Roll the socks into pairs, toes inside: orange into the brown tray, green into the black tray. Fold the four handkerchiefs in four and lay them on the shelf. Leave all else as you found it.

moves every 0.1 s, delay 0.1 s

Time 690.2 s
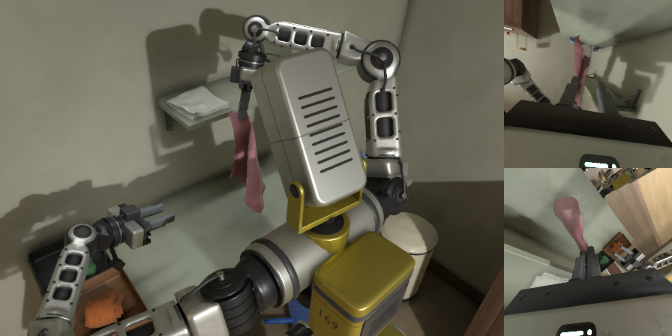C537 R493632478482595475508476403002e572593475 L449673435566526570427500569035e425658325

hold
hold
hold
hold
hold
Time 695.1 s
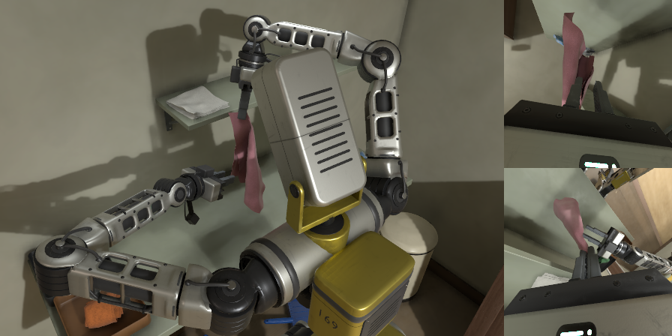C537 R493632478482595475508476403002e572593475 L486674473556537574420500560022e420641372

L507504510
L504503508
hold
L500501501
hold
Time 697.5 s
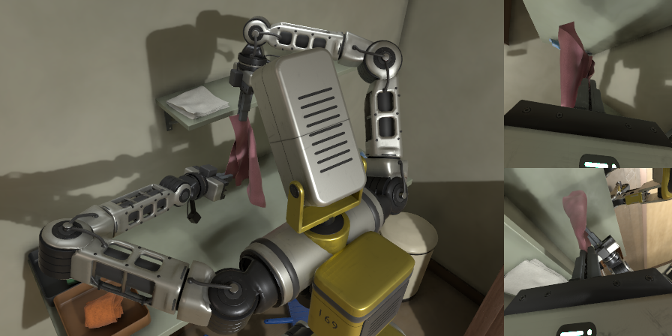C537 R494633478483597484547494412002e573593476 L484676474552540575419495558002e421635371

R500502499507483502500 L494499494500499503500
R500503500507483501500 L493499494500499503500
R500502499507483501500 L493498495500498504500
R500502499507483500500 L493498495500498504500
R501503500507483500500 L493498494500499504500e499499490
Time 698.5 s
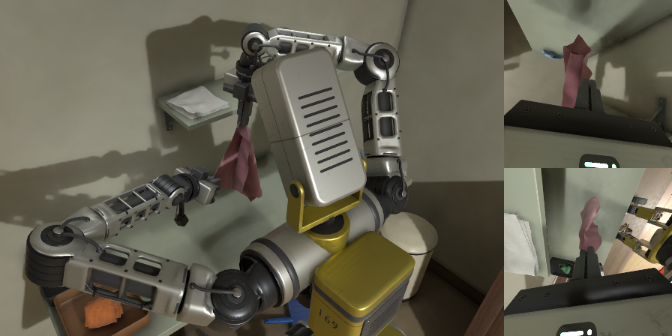C537 R494636477487599500591512461002e572596479 L476674467540549577417483554002e421629362

R500504499507484499500 L491496494500498506500
R500504500507483499500 L491496493500498506500
R500504500507483499500 L492496493500497507500
R499504499507483499500 L492496494499497507500
R499504499507484498500 L491496494499498507500
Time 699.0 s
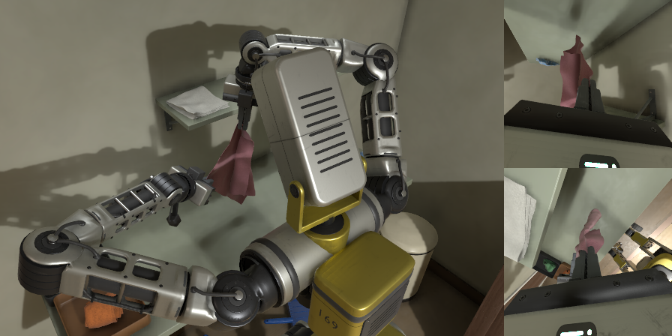C537 R494638477487599511599513497002e572597480 L471671463529554579418472550002e422626357

R500504499508484498500 L491496493500498507500
R500504499508483498500 L491496493500497507500
R500504499507483498500 L492496494499497507500
R499505499507484497500 L493495494499498507500
R499505499508484497500 L492496494500498507500
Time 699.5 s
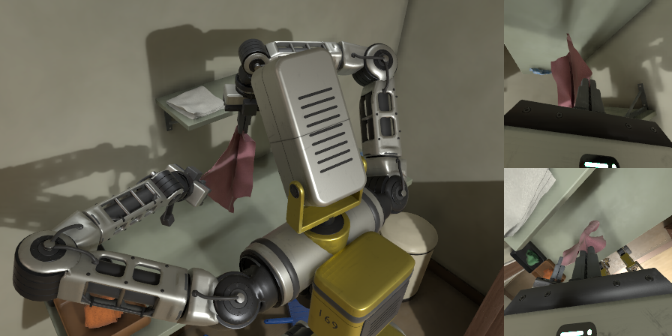C537 R494641476486597521595507530002e571597480 L466669459518558579420462547002e423624352

R499504499507485497500 L492496495500497507500
R500502500504491498500 L496498497
hold
hold
hold
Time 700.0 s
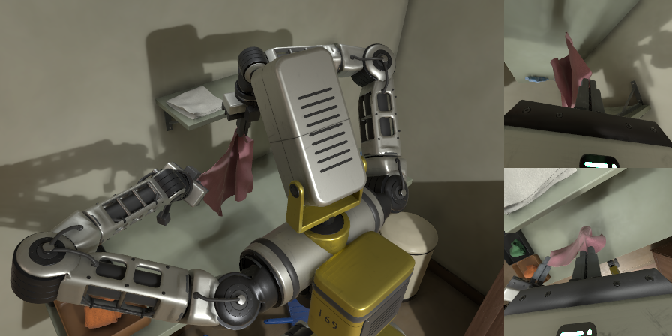C537 R494642476486596525590502543002e571597481 L464668458513559579421457544002e424623351

hold
R499502500504493499500 L497498498500499503500
R499503499507486497500 L494497495500499506500e503494495
R499504499508484496500 L493496495500498507500
R499504499508484495500 L493496495500498507500
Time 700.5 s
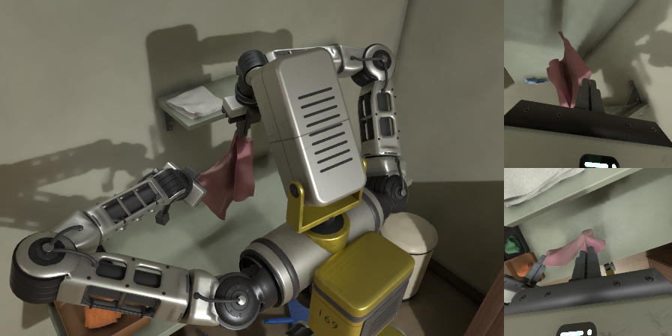C537 R493643476485594530583496555002e570597481 L462667456508560580423453544002e425621349

R499504500508484494500 L494496496500498506500
R498504500508484494500 L494496496500498506500
R498504500508485494500 L494497496500498506500
R499504500508485494500e496497496 L494496496500498506500
R498504500509485493500 L494496496500497506500
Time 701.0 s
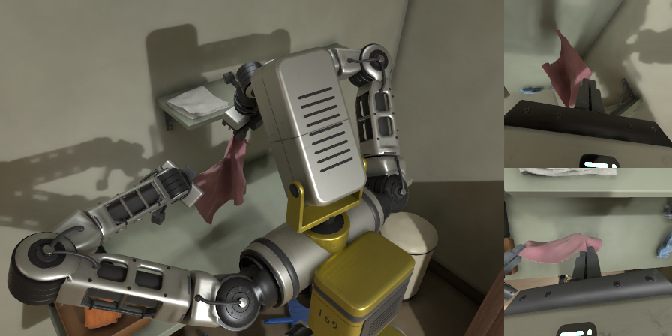C537 R493645476484590541559476577002e568597480 L459665454497561579428443540002e426620347

R498504500509486493500 L494497496499497506500
R498505500508486493500 L494497497499498506500
R498504500508485494500 L494496497500498506500
R498504500509485494500 L494496497500498506500
R498504500509486493500 L494496497500498506500
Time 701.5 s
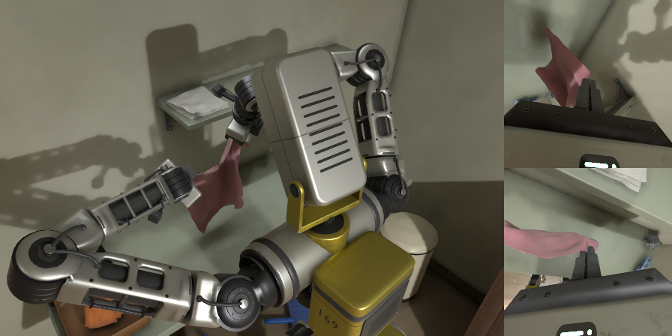C537 R491648476482584551532456584002e566596479 L455663452486560579433436538002e427618347

R497505500510486493500 L494497497500498507500
R497505500510486494500 L494497497499498507500
R498505500509486494500 L494497497499498507500
R498505500509486493500 L494497496500497506500
R497505501510486493500 L494497496500497507500
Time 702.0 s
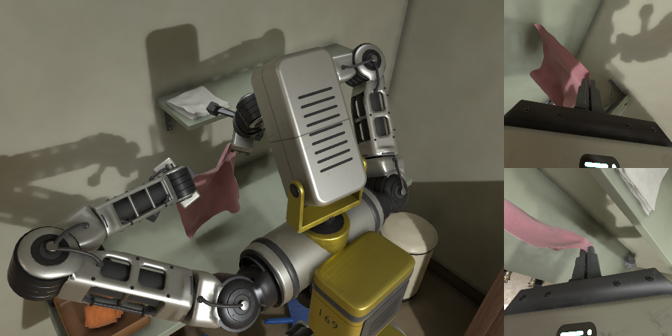C537 R490650476478577560506440580002e564596478 L452661450477559577440429536002e428615347

R497506501511487494500 L493497497500497507500
R497506501511487494500e497497495 L494497497500497507500e505493500
R496506501511487494500 L494497497499498507500
R496505501512488494500 L494497497499498507500
R497506502512488493500 L493498497500497507500
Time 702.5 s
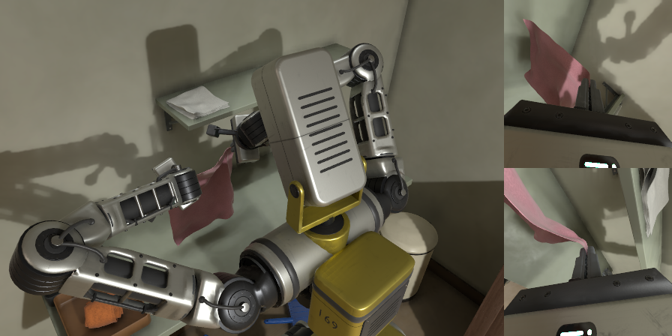C537 R488653476470566569479425563002e561595476 L449659448465556575448422534002e430612347

R496506502512488493500 L494498497500497506500
R496506502512488494500 L495498498500498506500
R496507502512488494500 L495498498500498507500
R496506502512489494500 L495498497499498506500
R497505502509491495500 L496498498499498505500
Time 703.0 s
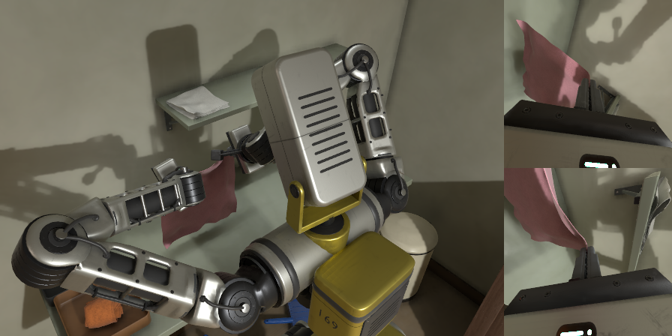C537 R486657477460553575458417536002e558595475 L446658446455551573457416532002e431610349

R498503501506493496500 L497499499500499504500
R499502501503496498500
hold
hold
hold
